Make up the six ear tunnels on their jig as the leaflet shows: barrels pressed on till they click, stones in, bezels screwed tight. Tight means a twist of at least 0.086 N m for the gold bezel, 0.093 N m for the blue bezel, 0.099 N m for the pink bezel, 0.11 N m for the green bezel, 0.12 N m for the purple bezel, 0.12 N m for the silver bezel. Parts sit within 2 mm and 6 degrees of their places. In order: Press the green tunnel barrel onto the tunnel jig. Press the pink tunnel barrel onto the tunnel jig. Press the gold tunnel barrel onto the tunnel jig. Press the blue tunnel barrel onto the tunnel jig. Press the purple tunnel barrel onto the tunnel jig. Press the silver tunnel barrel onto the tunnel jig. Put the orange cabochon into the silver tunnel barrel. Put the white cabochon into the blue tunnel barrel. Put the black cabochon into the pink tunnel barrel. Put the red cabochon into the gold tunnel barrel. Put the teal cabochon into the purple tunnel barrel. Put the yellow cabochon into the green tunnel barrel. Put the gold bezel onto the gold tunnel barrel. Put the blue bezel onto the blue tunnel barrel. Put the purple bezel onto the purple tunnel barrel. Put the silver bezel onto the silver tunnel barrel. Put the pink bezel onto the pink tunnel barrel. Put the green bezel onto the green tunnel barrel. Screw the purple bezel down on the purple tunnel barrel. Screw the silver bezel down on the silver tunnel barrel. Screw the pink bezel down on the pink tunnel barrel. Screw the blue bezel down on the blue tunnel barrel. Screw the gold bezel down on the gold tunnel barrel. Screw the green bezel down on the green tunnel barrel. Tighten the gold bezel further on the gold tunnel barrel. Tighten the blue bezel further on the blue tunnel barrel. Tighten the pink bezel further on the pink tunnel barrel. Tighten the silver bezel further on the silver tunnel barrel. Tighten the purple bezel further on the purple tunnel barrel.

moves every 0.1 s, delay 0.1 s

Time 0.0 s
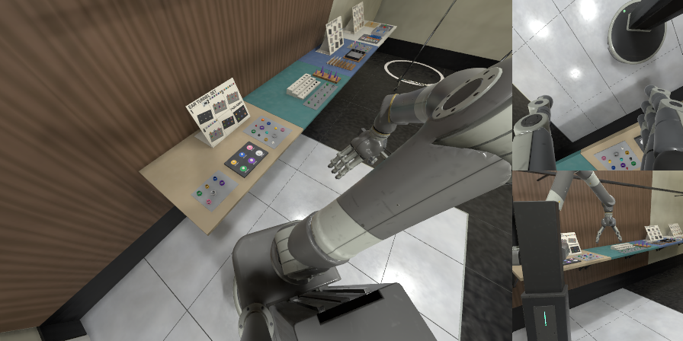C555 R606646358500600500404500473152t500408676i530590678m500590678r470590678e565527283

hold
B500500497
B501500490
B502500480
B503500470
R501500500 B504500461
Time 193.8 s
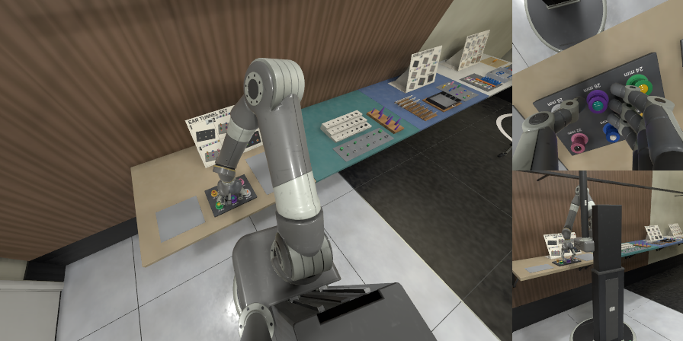C555 R469705349500600500401500487040t500468676i530530678m500531678r470530678e509547334

R500500500500447500500
R500500500500448500500t500502500i500499500m500497500r500498500
R500500501500454500500t500505500i500495500m500494500r500495500
R499500501500464500500
R499500500500487500500t500505500m500495500r500495500
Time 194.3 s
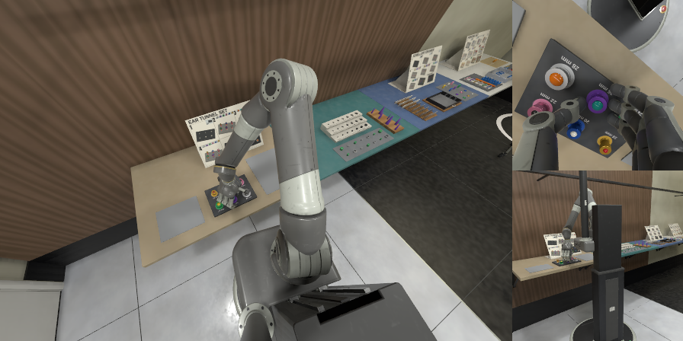C555 R469705349500600500458500409036t500469676i530529678m500528678r470529678e518550339

R501500500500515500500t500501500i500501500m500499499r500499500
R501500500500535500500t500505498i500499499m500496498r500498499e493496496
R501501500500547500500t500511496i500496498m500493497r500496498
R500501500500552500500t500513495i500494498m500491497r500494498
R500500499500552500500t500513496i500494499m500490498
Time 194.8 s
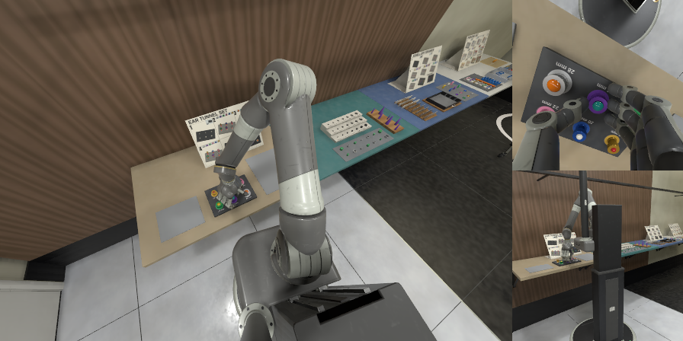C555 R469706349499600500431500428030t500474675i530525677m500526678r470524677e515550338

R500499499500553500500m500489497
R500500499500555500500t500512496i500497499m500488497r500497499
R499500499500556500500t500511497i500498500m500487497r500498500
R499500499499557500500t500509497i500499500r500499500
R499500499499557500500t500508498i500500501m500488498
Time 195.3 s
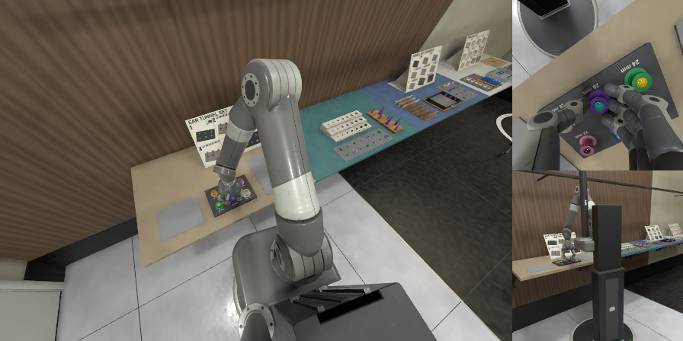C555 R469706349500600500403499524028t500476675i530519676m500527678r470518676e506546332

R499500499500557499500t500507498i500501501m500490498r500501501
R499500500500557499500t500506499i500502501m500491498r500502501
R500500500500557500500t500505499r500502501
R500500500500557500500t500504499i500502500m500492498r500502500e488499491
R500500500500557500500t500503499i500502500r500502500
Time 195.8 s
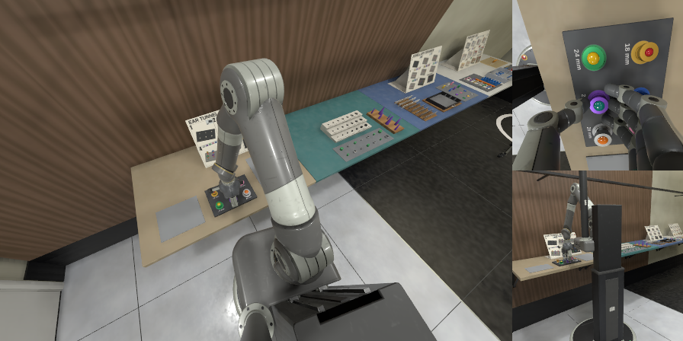C555 R469706348500600500480500598029t500475675i530520677m500527679r470519677e497544325

R500501500500557500500t500502499i500502500m500493498
R500501500500557500500
R500500500500556500500t500504499m500491498
R500500499500556500500t500505498
R500500499500557500500t500507498i500499500m500491498r500499500
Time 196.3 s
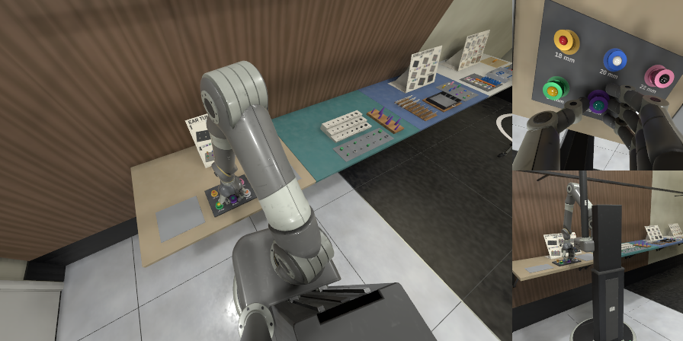C555 R468705349500600500579500561029t500474676i530522677m500527679r470521677e489544320

R500500500500557500500
R500501500500557500500
R500501500500557500500i500499500
R500500500500552500500t500504499m500494499e485503488
R500500499500542500500t500501500i500501500m500499500
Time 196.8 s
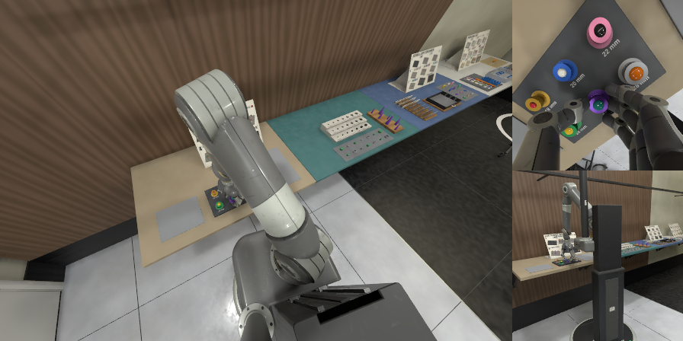C555 R468706349500600500590500456029t500475675i530521677m500527679r470520677e479545312

R500500499500524500500t500499500i500502500m500501500r500502500
R500500499500496500500t500497500i500504500m500503500r500503500
R501500499500471500500t500496500i500504500m500504500r500505500
R501499500500454500500t500495500i500505501m500504500r500507501
R500499500500446500500t500495500i500505501m500502500r500506501
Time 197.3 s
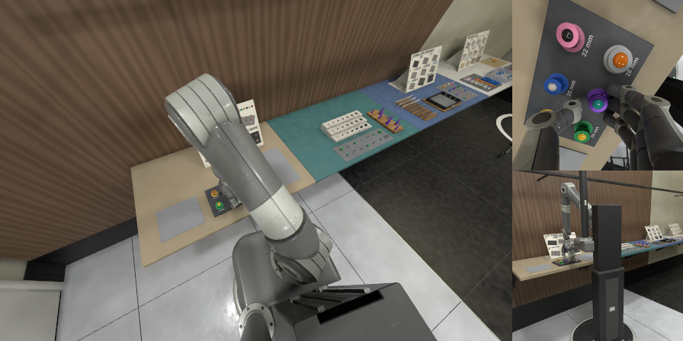C555 R468706349500600500579500439034t500472676i530524677m500529679r470523677e478545311

R500500500500443500500t500497500i500504501m500500499r500505501
R500500500500443500500i500503500e519498515
R500500500500443500500i500502500r500502500
R501499500500443500500
R501500500500444500500r500501500
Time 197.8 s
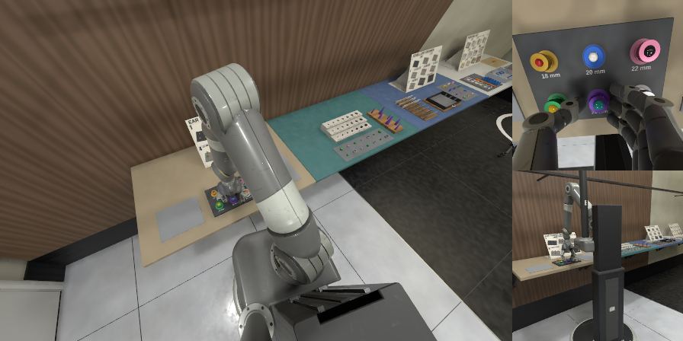C555 R468705348500600500590500543040t500467676i530530678m500531678r470529678e487544318

R500500500499444500500
R500500500499444500500
R501500500500444500500
R501500499500444500500
R501500500500444500500
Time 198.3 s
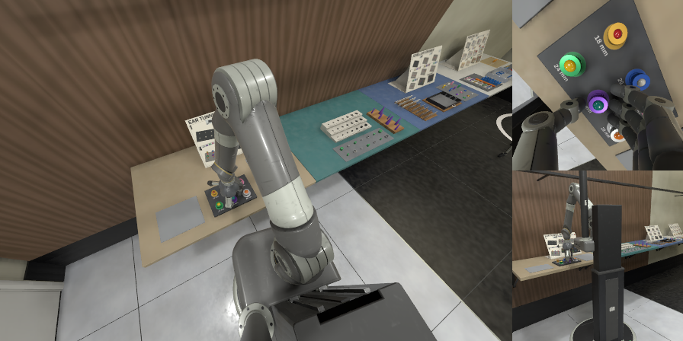C555 R468705348500600500502500600040t500467676i530530678m500531678r470530678e495544324

R501500501499444500500
R500500500499443500500e522504515
R500500500500443500500
R501500500500444500500
R500500500500444500500
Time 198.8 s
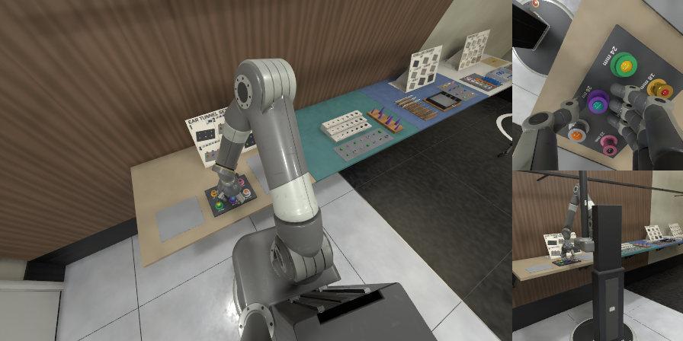C555 R469705348500600500411500546040t500467676i530530678m500531678r470530678e504545331

R500500501500444500500
R500500501500445500500
R500500500500446500500
R500500500500448500500
R500500500500449500500
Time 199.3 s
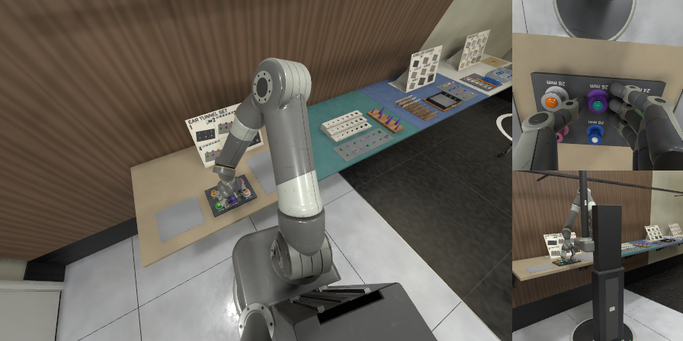C555 R469705349500600500418500443040t500467676i530530678m500531678r470530678e513548337

R500500501500449500500e519510513
R500500500500451500500
R500500501500457500500
R499500500500464500500
R500500500500477500500
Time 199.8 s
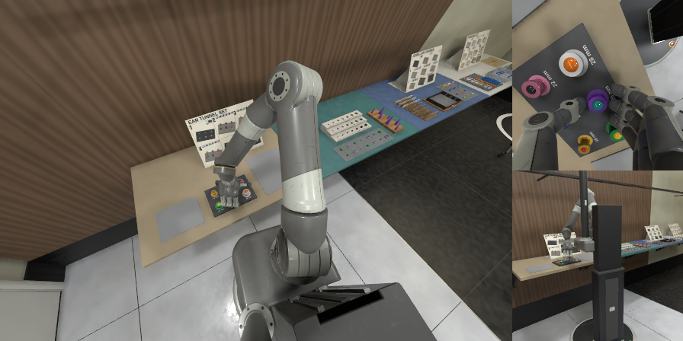C555 R468705349500600500498500400040t500467676i530530678m500531678r470530678e522553342

R501500500500492500500
hold
hold
R499500500500501500500t500502500i500499500m500498500r500499500
R499500500500502500500t500505500i500496500m500495500r500496500
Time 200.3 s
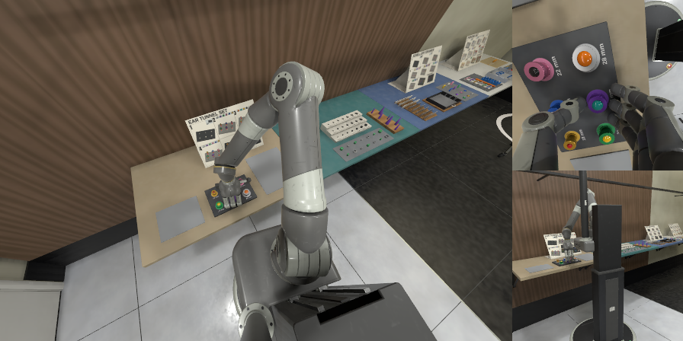C555 R469705349500600500518500402040t500467676i530530678m500531678r470530678e523554343

R500500500500504500500
R500500500500506500500t500505500i500496500m500495500r500496500
R500500500500516500500t500504500i500496500m500496500r500496500
R500500501500528500500t500504499i500499500m500498499r500499500
R501500500500539500500t500511496i500496499m500494498r500496499e485492491
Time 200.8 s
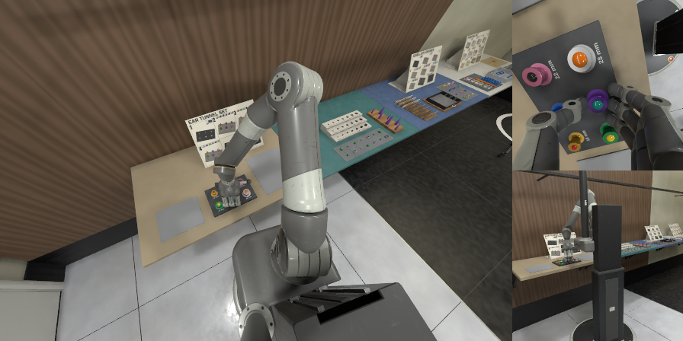C555 R468705349500600500504500400031t500472676i530525678m500526678r470526678e522553342

R501500500500547500500t500516494i500494498m500491497r500494498
R500500499500550500500t500513495i500495498r500495498
R501500499500551500500t500512496i500496499m500490497r500496499
R500500498500552500500t500511497
R499500498500554500500t500509497
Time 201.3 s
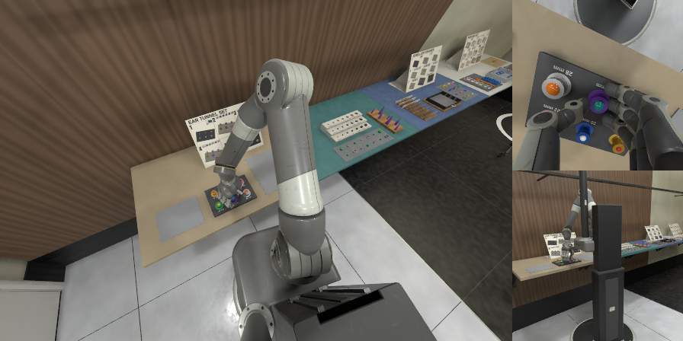C555 R469706349500600500425500434028t500476674i530520676m500527678r470520676e513549337

R499500498500555500500t500508498i500500501m500490498r500500501
R499500498500556500500t500507498i500501501r500501501
R499500498500557500500m500491498
R499500498499557500500t500506498i500502500m500493498r500502500
R499500499499557500500t500505498
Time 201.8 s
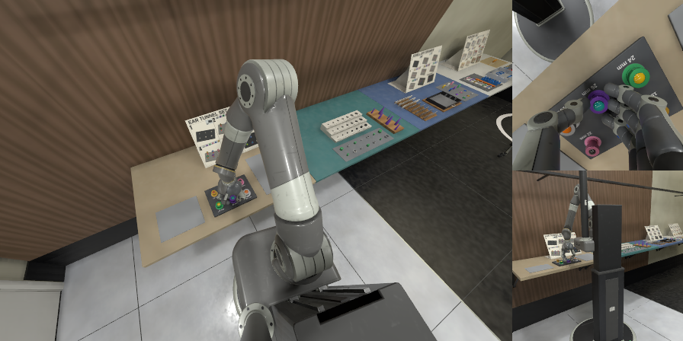C555 R469706349500600500406500535028t500475675i530519677m500527678r470519677e504546331

R499500499500557500500t500504499i500502500r500502500
R499500499500558500500m500492498
R499500499500557500500t500505499
R500500500500557500500t500506498m500491498
R499500499500557500500t500507498i500499500r500499500
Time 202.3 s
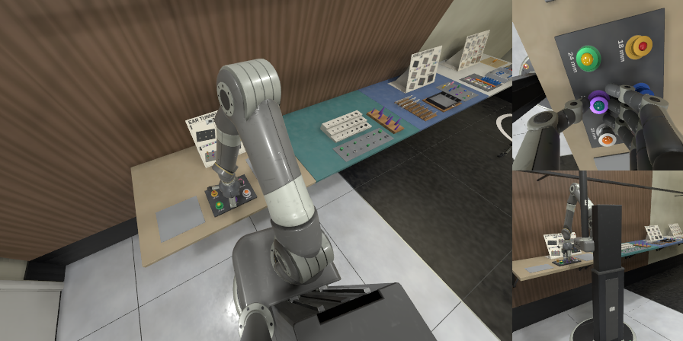C555 R468706348500600500491500600029t500475675i530521677m500527678r470521677e495544324

R499500500500557500500
R500500500500557500500t500506498m500490497
R500500500499557500500t500505499
R500500500499557500500t500504499m500491498
R500500500500557500500i500501500m500492498r500501500e485502488
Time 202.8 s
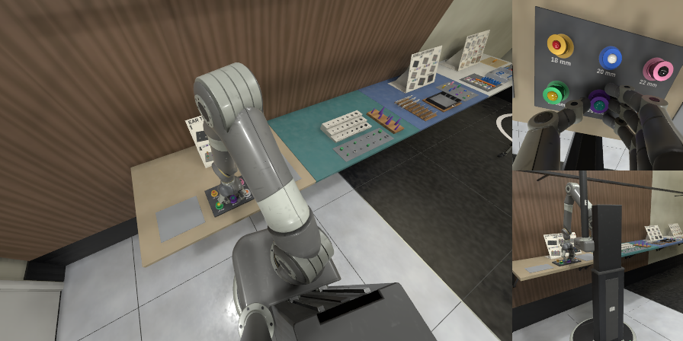C555 R468706348499600500586501552028t500476675i530521677m500528678r470521677e486544318

R500501500500557499500m500492498
R500501500500558499500t500504499
R500500500500557500500m500491498e484503487
R501500501500552500500t500502499m500495499
R502500501500542500500t500501500m500499500
